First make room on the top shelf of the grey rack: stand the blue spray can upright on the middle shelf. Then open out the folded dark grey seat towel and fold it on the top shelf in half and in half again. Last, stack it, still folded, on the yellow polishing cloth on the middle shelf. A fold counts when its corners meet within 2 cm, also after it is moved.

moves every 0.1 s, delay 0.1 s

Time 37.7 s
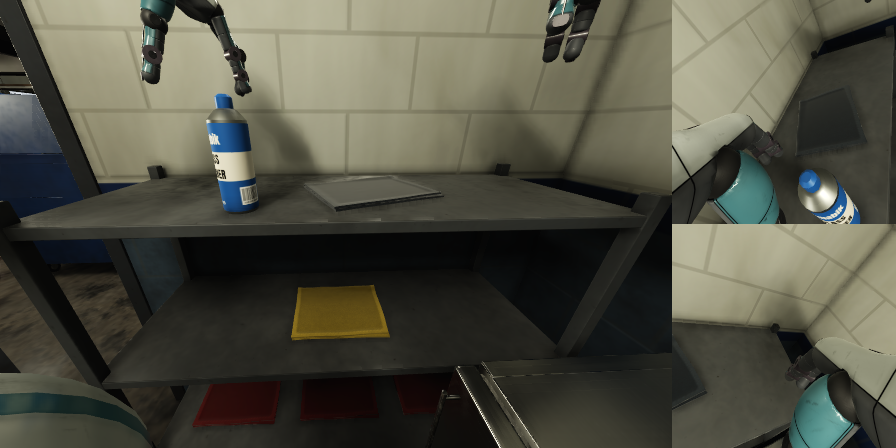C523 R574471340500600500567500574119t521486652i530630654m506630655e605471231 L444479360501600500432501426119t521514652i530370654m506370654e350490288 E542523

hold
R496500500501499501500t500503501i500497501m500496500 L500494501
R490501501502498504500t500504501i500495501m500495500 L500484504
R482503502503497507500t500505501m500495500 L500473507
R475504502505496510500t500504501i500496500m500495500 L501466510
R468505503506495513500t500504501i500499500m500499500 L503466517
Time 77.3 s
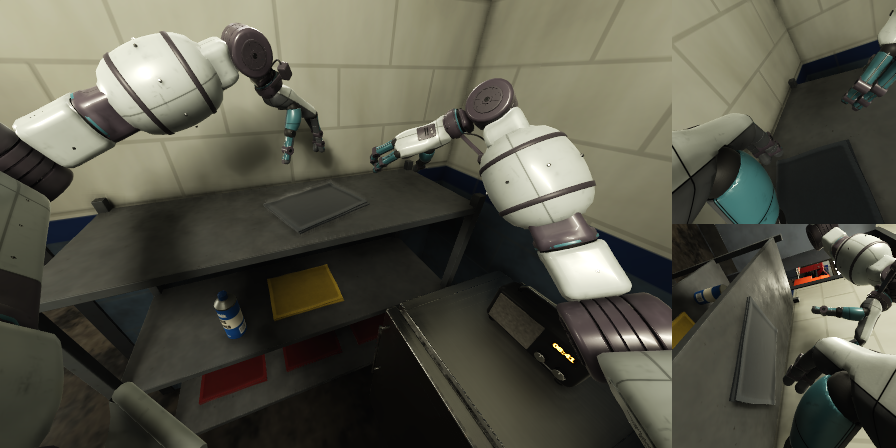C533 R547553410488572568401493490104t521496653i530620655m506620654e606580296 L478541411502600499443500418119t521514652i530370654m506370654e371528333 E525533

L503498500
hold
hold
hold
hold
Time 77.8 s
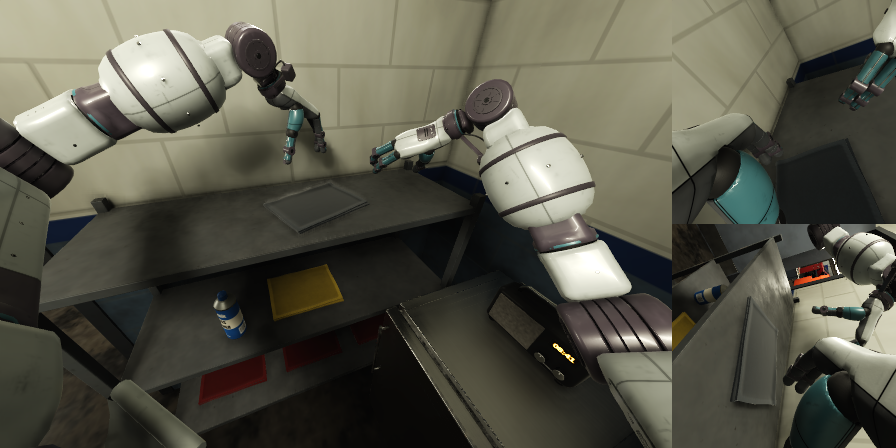C533 R547554410488573568401493490104t521496653i530620655m506620654e606580296 L479541411500600500442500418119t521514652i530370654m506370654e372527333 E525533

Li499500500m500504500
Li497500500m500529496
Li494500499m501562475
Li493500499m502563452
L500500500m502540449
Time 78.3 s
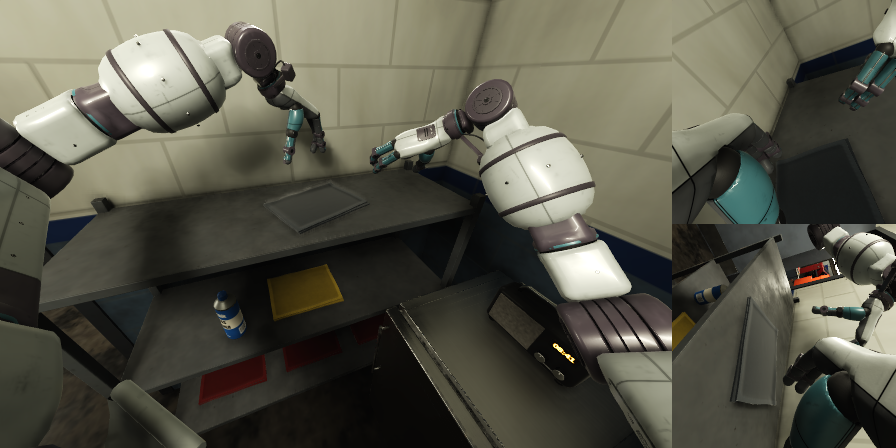C533 R546554410488573568401493490104t521496653i530620655m506620654e606580296 L479541411500600500442500418106t521514652i527371653m506404648e372527333 E525533

Lm502515469
hold
Lm500502493
hold
hold
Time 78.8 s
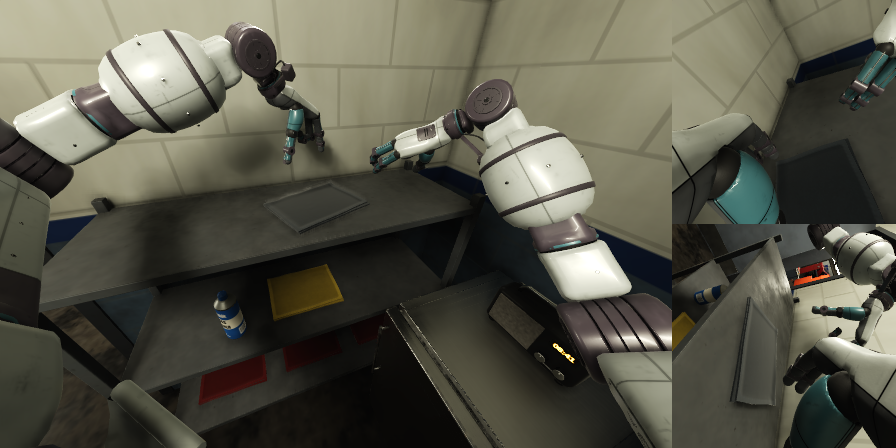C533 R546554410488573568401493490104t521496653i530620655m506620654e606580296 L479541411501600500442500418085t521514652i522371653m509445597e372527333 E525533

hold
hold
Rt500498500i498502500m500486498
Rt500495500i495506500m500461486
Rt500492499i493507498m502441460
Rt500493499i494506498m503454449
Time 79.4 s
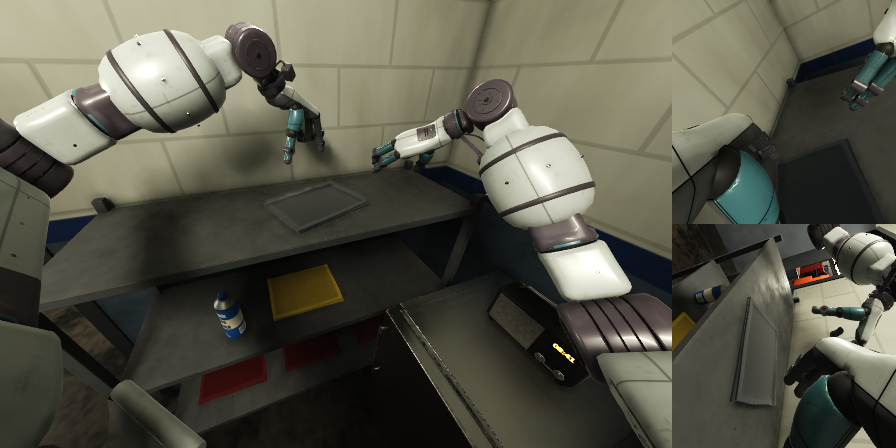C533 R547554410488573568401493490099t521493653i528624655m506602651e606580296 L479541411501600500442500418085t521514652i522371653m508446593e372527333 E525533

Rm503476456
hold
hold
Rm500499497
hold
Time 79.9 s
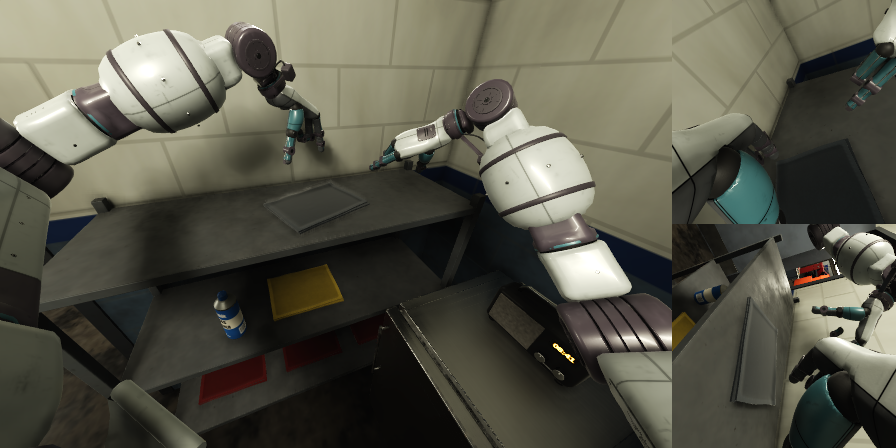C533 R547554410488573568401493490085t521486652i522630653m509554594e606580296 L479541411501600500442500418085t521514652i522371653m508446593e372527333 E525533

hold
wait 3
Rt500507501i500491502 L501511502
Rt500511501i500487502 L503524504501500501500
Rt500513501i500486501 L505536507
Rt500511500i500488500 L506541509
